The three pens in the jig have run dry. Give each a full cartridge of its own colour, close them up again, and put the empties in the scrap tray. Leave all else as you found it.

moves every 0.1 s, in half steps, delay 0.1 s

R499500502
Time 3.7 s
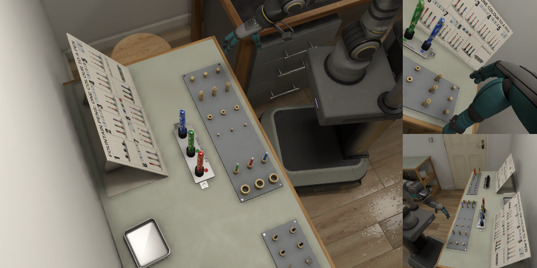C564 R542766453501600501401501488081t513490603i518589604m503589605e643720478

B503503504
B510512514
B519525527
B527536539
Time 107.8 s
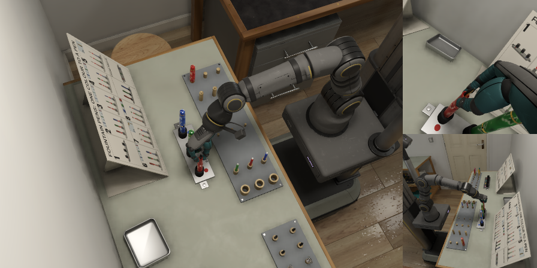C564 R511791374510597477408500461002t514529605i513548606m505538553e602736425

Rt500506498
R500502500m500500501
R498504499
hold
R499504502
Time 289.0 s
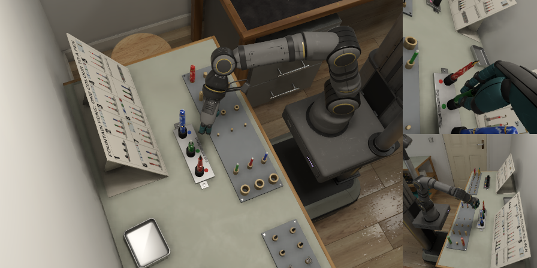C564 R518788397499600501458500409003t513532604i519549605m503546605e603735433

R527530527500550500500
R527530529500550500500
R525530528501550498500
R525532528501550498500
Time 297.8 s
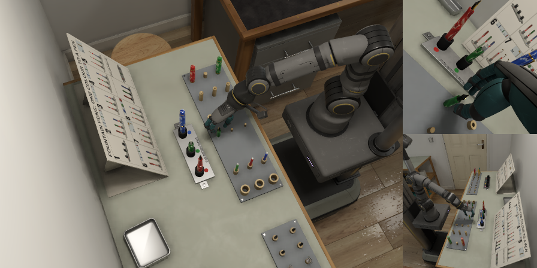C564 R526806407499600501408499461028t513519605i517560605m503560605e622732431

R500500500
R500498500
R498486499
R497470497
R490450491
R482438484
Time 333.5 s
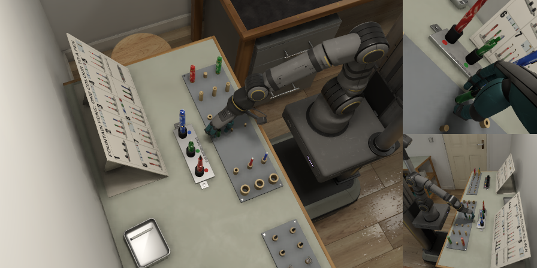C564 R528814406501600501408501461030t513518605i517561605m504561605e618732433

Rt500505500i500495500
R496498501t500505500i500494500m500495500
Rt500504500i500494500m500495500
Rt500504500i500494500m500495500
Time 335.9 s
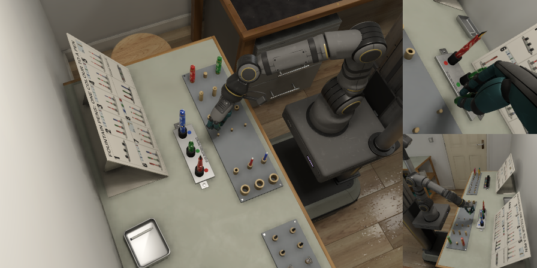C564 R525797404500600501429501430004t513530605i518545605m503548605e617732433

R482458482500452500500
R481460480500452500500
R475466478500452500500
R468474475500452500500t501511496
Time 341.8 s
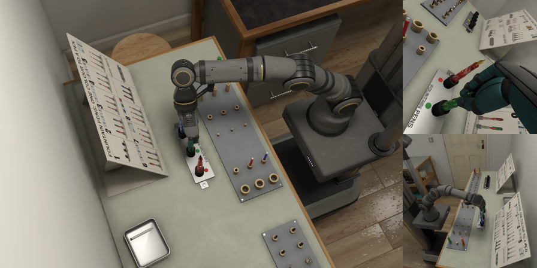C564 R505794391500600500514501401003t513531604i518545605m503548605e576752423

R498504501500548500500t499510497i500494498m501493497
R498504499502564501500t500511496
R500504500502576501500t500512496i499494497m501492496
R500502500502582501500i499495498
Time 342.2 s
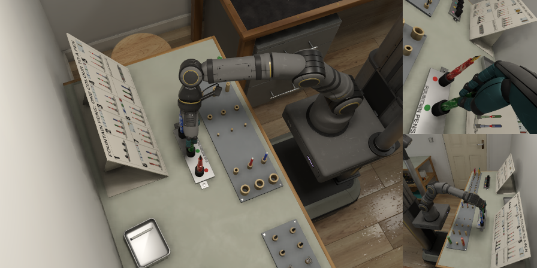C564 R505794390500600501489501401002t513531604i518544605m503548605e581747423

R500502500500584500500
R500502500500584500500
R498502499500582500500
R498502499500582500500
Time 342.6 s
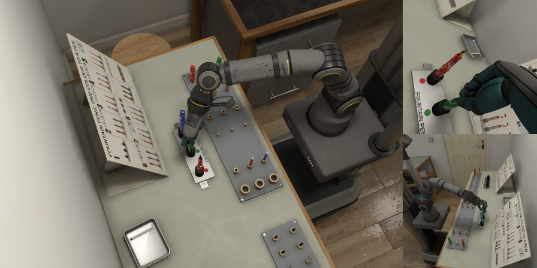C564 R506794390500600502447501415002t513531604i518543605m504549605e592740423

R498502499500582500500
R498502501500584500500
R498502501499584502500
R498502501499584502500
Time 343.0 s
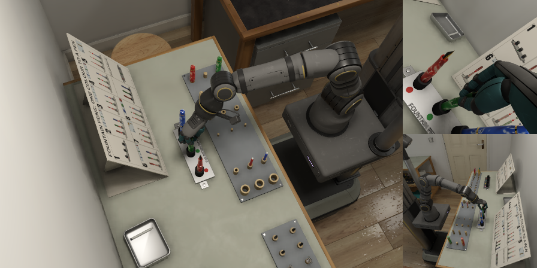C564 R506794390501600501415502447002t513532604i518543605m504549605e601736422

R498502501499582502500
R496504501500582500500
R495502503500582500500e508512448
R495502503502584501500
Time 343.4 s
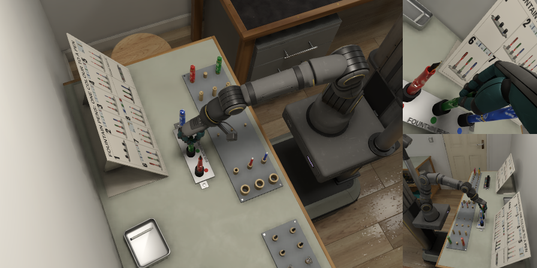C564 R505794389501600500401501489002t513532604i518543605m504549605e605736418

R497502503502584501500
R497502503502584501500
R496502505502584501500
R498500506502584499500
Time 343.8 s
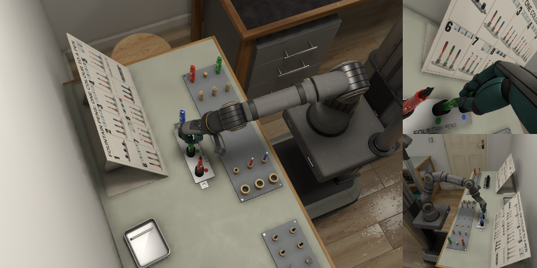C564 R505794389501600500406501533002t513532604i518543605m504549605e605739409

R499500504502584499500
R501500504502584499500
R501500504502584501500
R501502504500582500500
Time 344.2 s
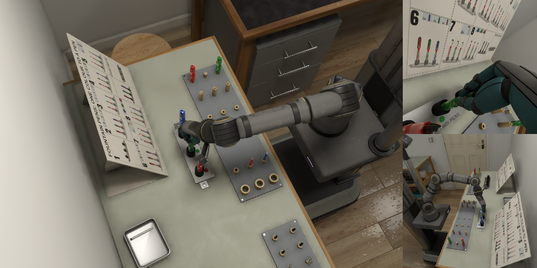C564 R504794389501600500430501571002t513531604i518542605m504549605e600746399

R503502505500572500500
R503502503501558498500
R503496503501536498500
R504492501501520498500
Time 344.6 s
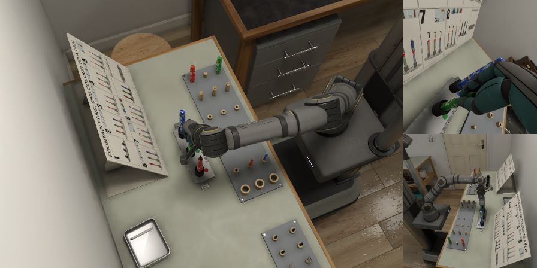C564 R504794389501600500461501592001t513531604i518542605m504549605e592755393

R504490501
hold
hold
hold
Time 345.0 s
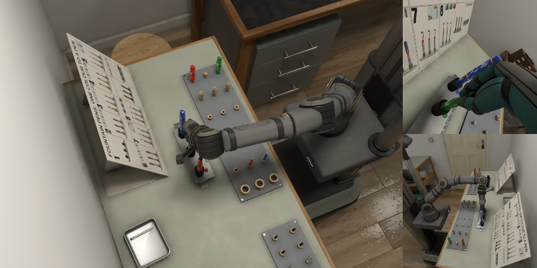C564 R504794389501600500466500594002t513532604i518543605m504549605e589758393

Rm500490495
hold
hold
R505496504t500506498i500498499m501495497
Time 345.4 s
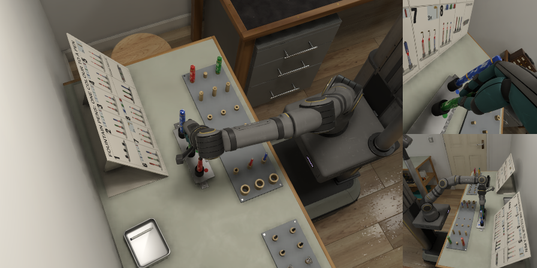C564 R504794389501600500466501594001t513532604i518543605m503549605e589758393

R506500502t500499500i501500500m501500500
R506502502i500501500m500501500
R506504502500496500500t499498500i499501500m500502500
R506504502501482498500t499498500i499502500m500502500
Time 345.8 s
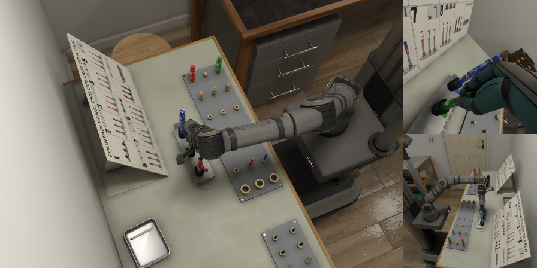C564 R504794389501600500466500594004t514530604i519544605m503550606e589758393

R505502504499462498500t499497500i500503500m500503500
R504500501499432498500t499493500i500510500m500505500
R504500501501408498500t500494500i500511499m500503500
R502500501500390500500t500497500i499510499
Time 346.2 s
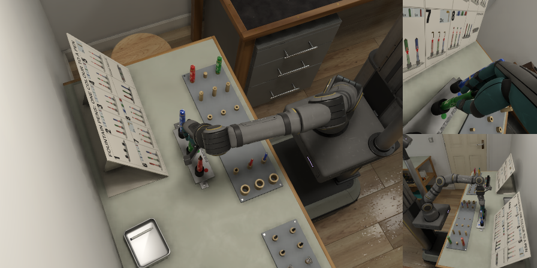C564 R505794389501600500446501584015t513525604i518551605m503555605e594753394

R502502501500382500500i499503500
R502502501500380500500i500499501
R504502501500380500500
R504500499499380502500i500498500
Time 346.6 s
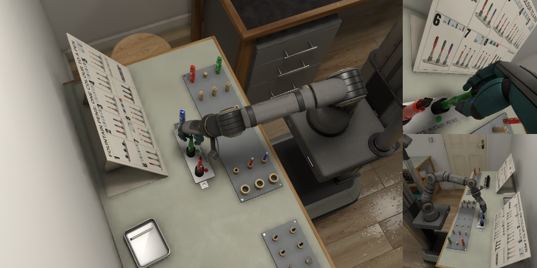C564 R505795390502600501407502536020t513524604i518557605m504555605e603741405

R502496501498384501500
R502494501498400501500
R499494502498420501500
R499494502498448501500
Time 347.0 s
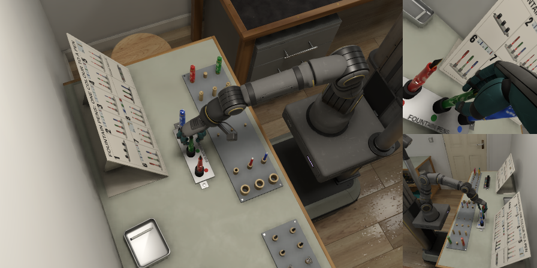C564 R506795390502600502403502477019t513524604i518555605m504555605e605736418

R498496501
hold
hold
hold
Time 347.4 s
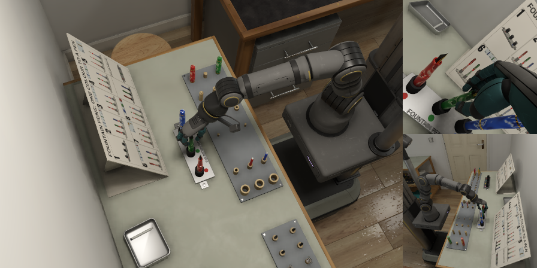C564 R506794390501600501408501461019t513524604i518555605m504555605e603736421

R499500502500500500500
hold
R497500503
R492500506
R486500510
R482500511
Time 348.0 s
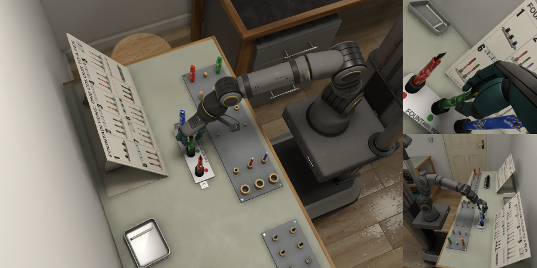C564 R505794390501600501408501461019t513524604i518555605m504555605e603736421

R481500509
R482500505
R490500499
R499500491
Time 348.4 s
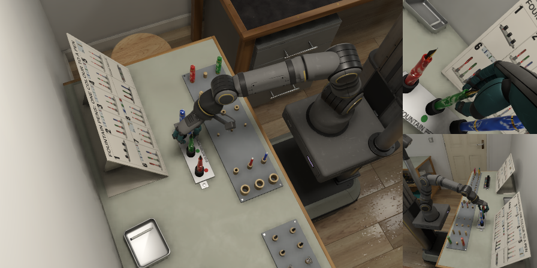C564 R502794392501600501408501461019t513524604i518555605m504555605e601737420

R506498487
R509498486
R507498483
R503500484
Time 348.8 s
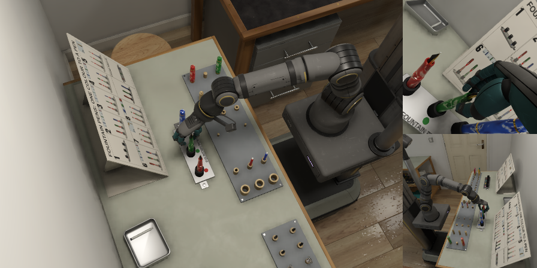C564 R503794390501600501408501461021t511522604i518555605m504555605e601737420

R500500487t502502500
hold
Rt502503500
Rt501504500
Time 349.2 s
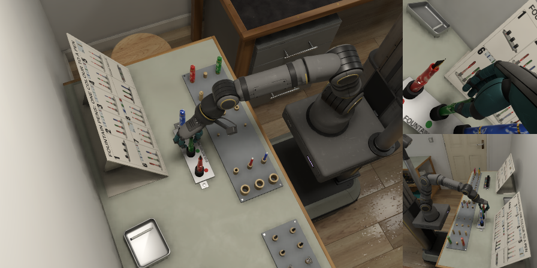C564 R504794388501600501408501461021t513522605i518555605m504555605e601737419

hold
Rt500503499
Rt500503499
R501500498
R504500495t499503499
R508500494
R514500496
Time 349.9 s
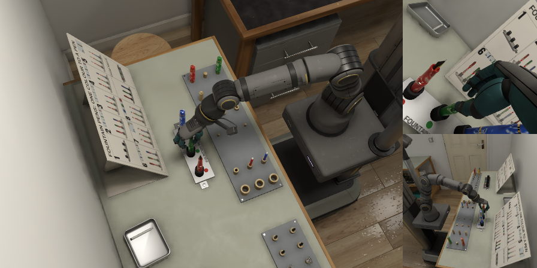C564 R504794387501600501408501461019t514524604i518555605m504555605e601737419

R517500499t499500500
R517498499t500498500
R517498499
R516500501
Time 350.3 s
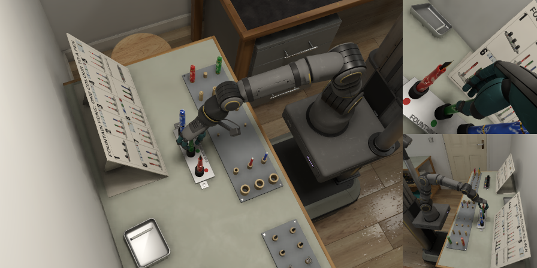C564 R506794387501600501408501461018t513525604i518555605m504555605e603736420

R513500504
R510500507
R503498509
R498500514
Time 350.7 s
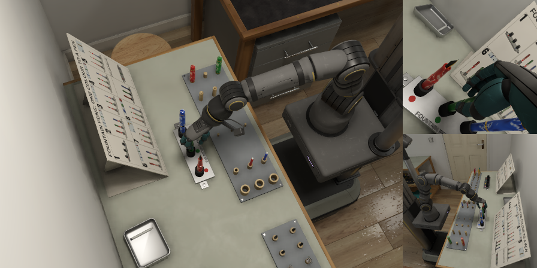C564 R508794387500600501408501461019t513523604i518555605m504556606e605735422

R495500517m500499499
R494502521
R495502524m499497498
R493502523m499495498
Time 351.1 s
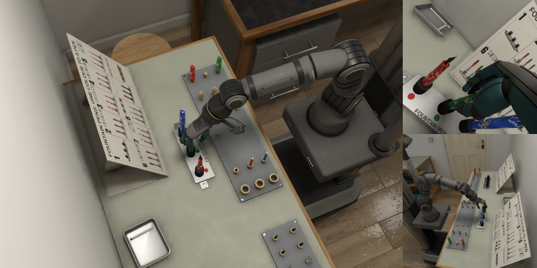C564 R508794389500600501408501461021t513523604i518555605m504559606e605735422

R492500520m499494498
R490500518m500493498
R490500520t500500501m501494499
R489500522
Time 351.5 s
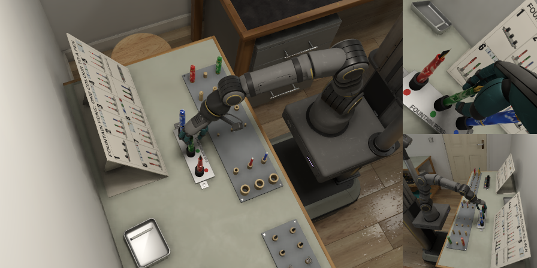C564 R507794391501600501408501461020t513523604i518557606m503556605e605735422

R488500517i499496500m500501501
R488500511i499495499m500503501
R489498501i499495499
R492498491i500496499
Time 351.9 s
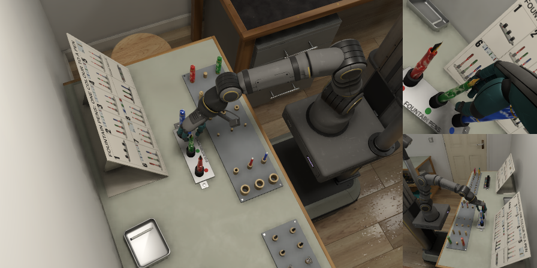C564 R505795394501600501408501461019t513523605i518556606m503554605e604735422

R494500486i501500500
R497502482i500502500
R498502487
hold
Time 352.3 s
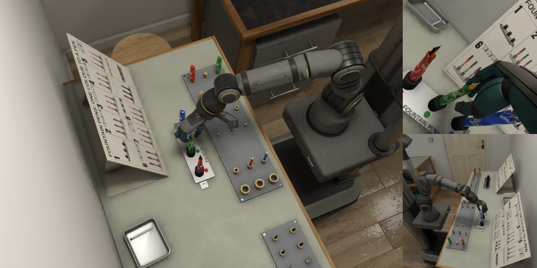C564 R505794392501600501408501461019t513523605i518554605m503555605e603736421

hold
hold
R501500496t500499499i500501500m500501500
R504500495
R504498493t500499500
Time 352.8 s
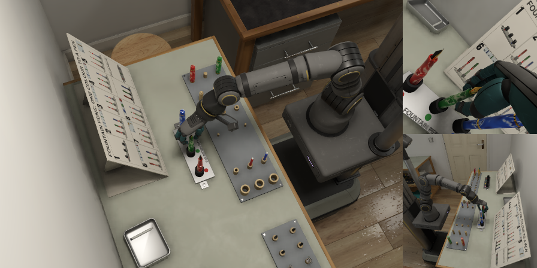C564 R504795391501600501408501461020t513523605i517556605m503555605e602736421

R506498494500496500500
R504498495500480500500
R502500499500460500500
R499500502500430500500
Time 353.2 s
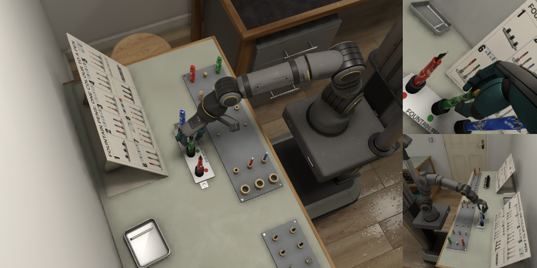C564 R505795390501600501409501459021t513522605i517556605m503556605e603736421

R499498504500404500500
R498498501498386499500
R498498499498378499500e410544500
R498498499496374499500
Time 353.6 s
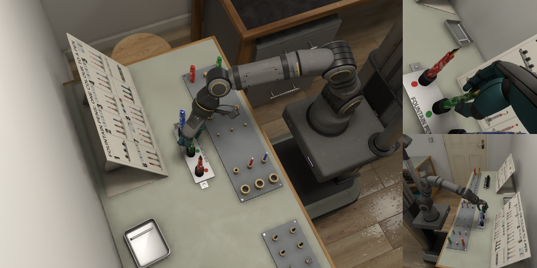C564 R505795390500600503435502424021t513522605i517556605m503556605e596738423

R498498501496376501500
R498500501496392499500
R499500504498414499500
R501502504498446499500
